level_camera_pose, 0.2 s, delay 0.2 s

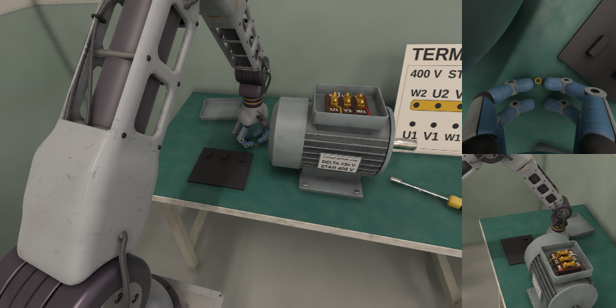R 37 532 629, 0 100 0, -92 0 -39, 15, tips 18 -16 131, 18 16 131, -18 16 130, -18 -15 131. Base. Camera 535, -5 68 73, 100 7 0
R509633407500600500408500461015t500500500i500500500m500500500r500500500 B500500500

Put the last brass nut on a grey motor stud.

R509634407500600500408500461015
